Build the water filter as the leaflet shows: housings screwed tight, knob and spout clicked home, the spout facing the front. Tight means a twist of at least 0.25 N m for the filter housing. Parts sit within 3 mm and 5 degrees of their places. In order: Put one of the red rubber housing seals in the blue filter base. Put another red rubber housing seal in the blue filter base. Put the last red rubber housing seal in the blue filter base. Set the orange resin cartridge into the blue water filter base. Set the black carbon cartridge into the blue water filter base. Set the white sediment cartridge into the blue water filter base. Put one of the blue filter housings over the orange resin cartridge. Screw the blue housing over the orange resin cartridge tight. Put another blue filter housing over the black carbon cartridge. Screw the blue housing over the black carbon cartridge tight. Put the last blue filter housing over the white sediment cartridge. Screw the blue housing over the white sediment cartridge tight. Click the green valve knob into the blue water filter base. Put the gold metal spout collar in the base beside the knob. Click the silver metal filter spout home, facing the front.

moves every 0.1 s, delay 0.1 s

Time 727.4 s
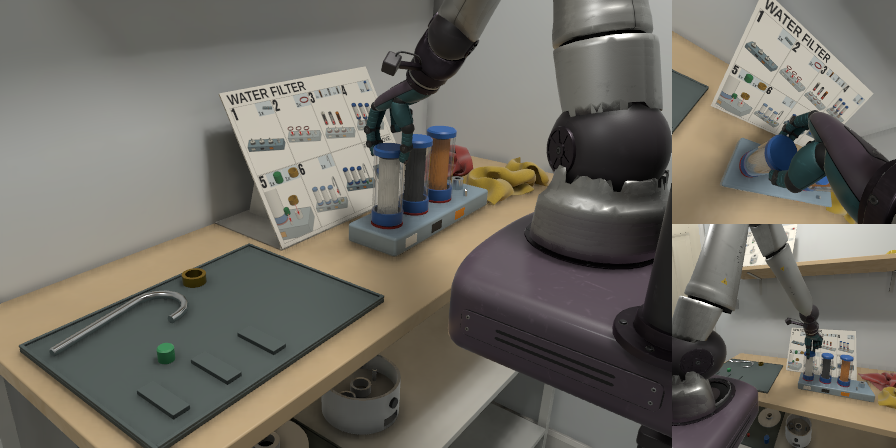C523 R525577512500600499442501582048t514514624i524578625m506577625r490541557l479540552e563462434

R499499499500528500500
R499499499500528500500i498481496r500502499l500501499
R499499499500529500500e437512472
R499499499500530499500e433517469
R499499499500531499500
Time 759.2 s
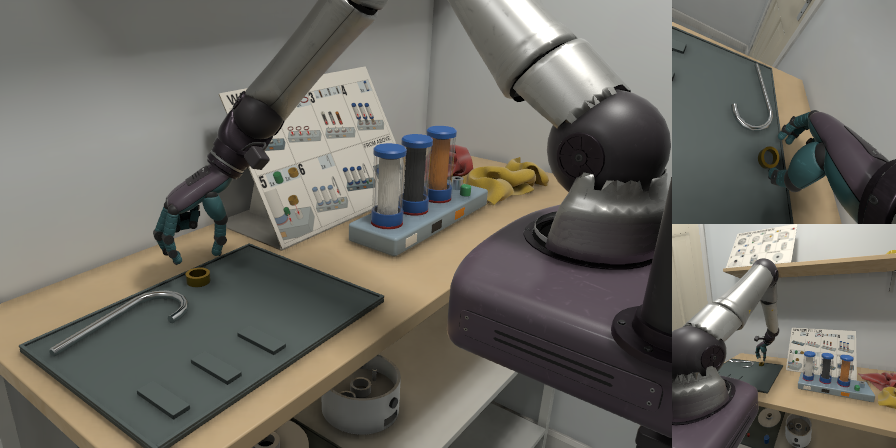C523 R447605469500600500406500466047t515516624i524577626m506578626r490540566l479539559e526489455

R501510500
R501520501e493514508
R501528501
R500528501
R501520500
hold
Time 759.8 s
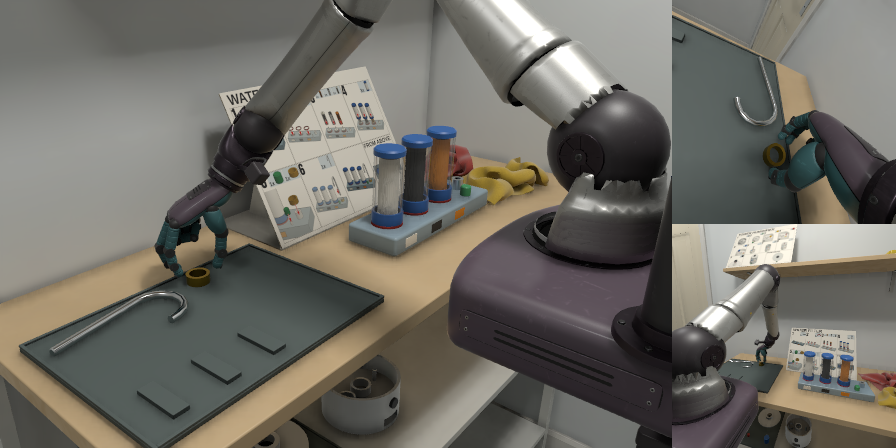C523 R447612469500600500406500466047t515516624i524577626m506578626r490540566l479539559e524494458

hold
R501501500
hold
hold
Rt500506500i500494500m500495500
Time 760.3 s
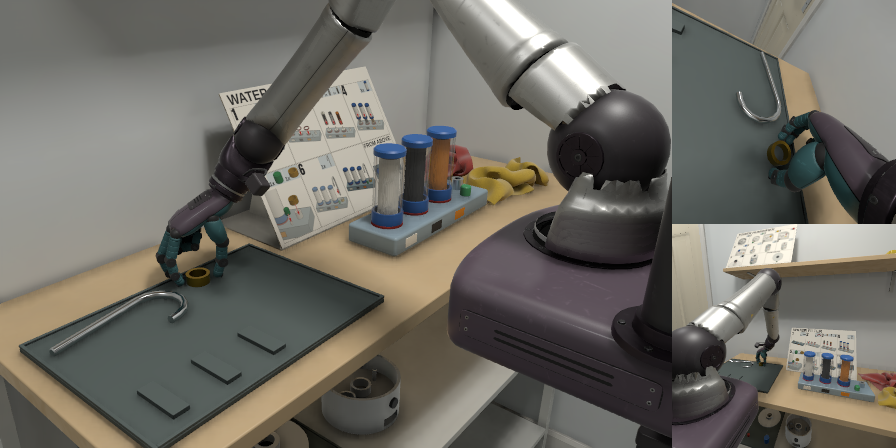C523 R447615469500600500406500466047t515516624i524577626m506578626r490540566l479539559e524496459

hold
Rt500505500i500494500m500494500
Rt500504500i500493500m500494500
Rt500504500i500493500m500494500
Rt500499500i500499499m500494500
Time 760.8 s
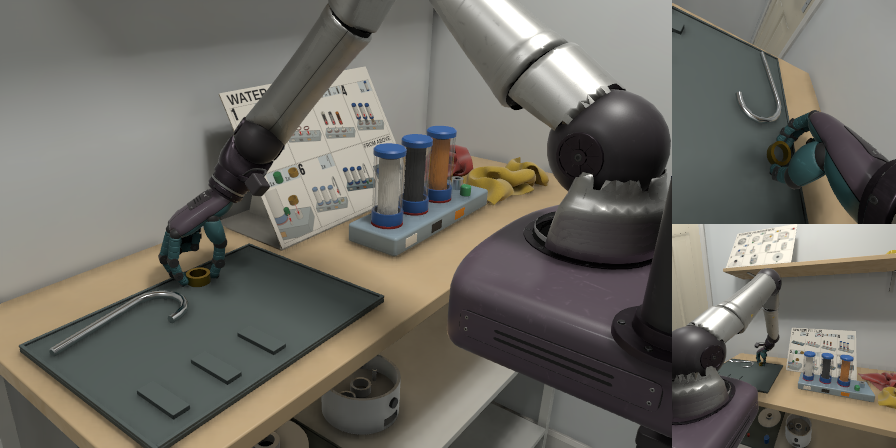C523 R447615469500600500406500466033t515521625i524570626m506569626r490540566l479539559e524496459

Rm500497500
Rt501508499i499493499m500498499r500500499
Rt501516497i499490499m500496498r500500497l500500497
Rl501500497
Rt501515497i499491498m500495498r500500497
Rr500500497l501501497
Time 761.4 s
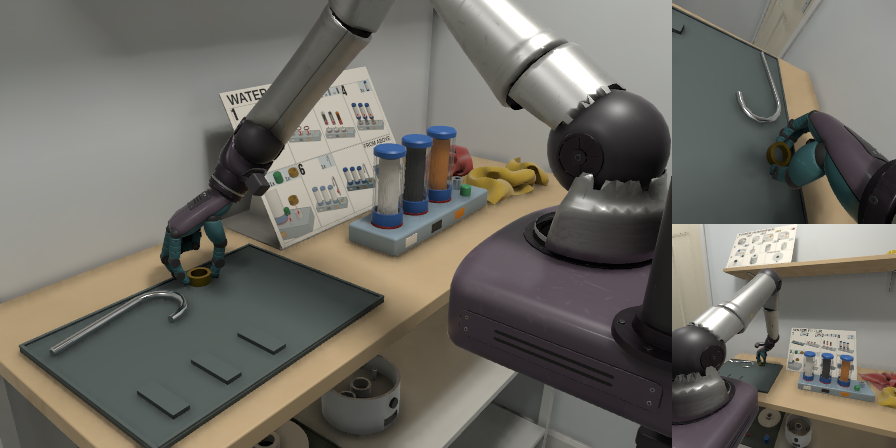C523 R447615469500600500406500466031t515522624i525568626m506567625r490540564l479539557e524496459

Ri498490497
R502498500t502516497m500494498r500500497l500500498
R504490502500501500500r500500497l500500498
R509480507l500500498
R518471517500502501500t502517496r499501498l500501498
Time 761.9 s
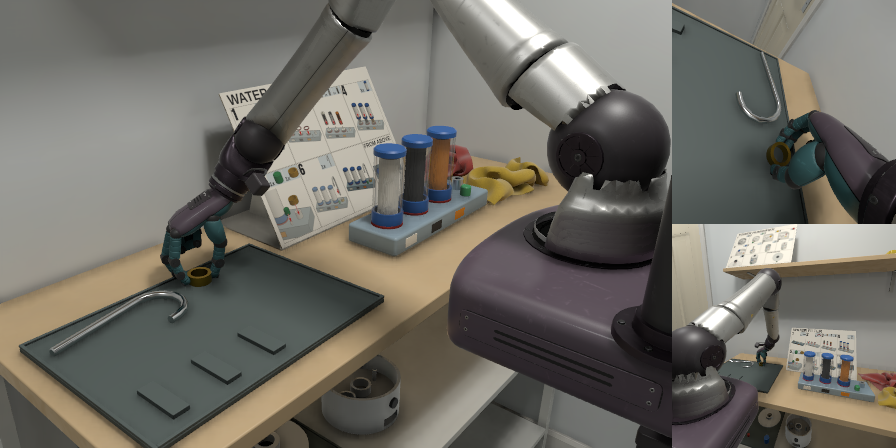C523 R447615469500600500406500466030t514522625i524568626m507566625r491540559l479540554e524496459

R529466528500502500500
R538465537500503500500
R544464544500503500500i499489497r500501499l500501499e529478499
R547465547500504500500e530480499
R549465548500504500500e529482499
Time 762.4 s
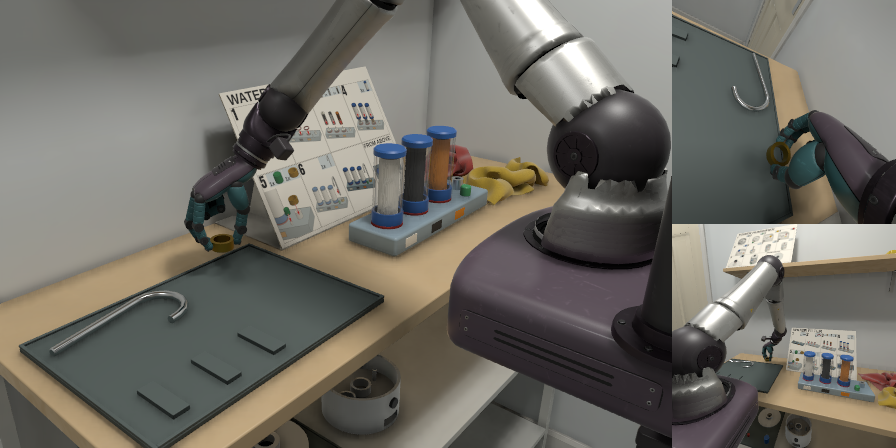C523 R457603480499600500405500469030t514522625i524568626m507567625r490541557l479541552e533487458

R550466548500504500500t503517496m499494498r500501499e528485500
R550466548500504500500
R551467548499504500500r500501499
R551468548499505500500t503518496
R552470548500506500500
